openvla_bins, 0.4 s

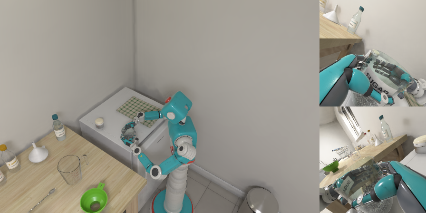R -217 175 1660, 2 76 -65, -100 -2 -5, 63, tips 11 -13 79, 14 72 81, 2 72 82, -8 71 80, -19 65 70. L -217 195 1639, -2 -63 77, 100 2 5, 63, tips 9 15 77, 13 -72 81, 3 -72 81, -9 -70 80, -19 -65 69. Camera 1322, 5 -75 -66

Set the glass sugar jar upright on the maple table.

127 124 121 128 128 128 243 128 127 128 128 128 128 128 128 128 128 127 128 128 128 128 128 123 120 128 128 128 249 129 129 128 128 128 128 128 128 128 128 128 128 128 128 128
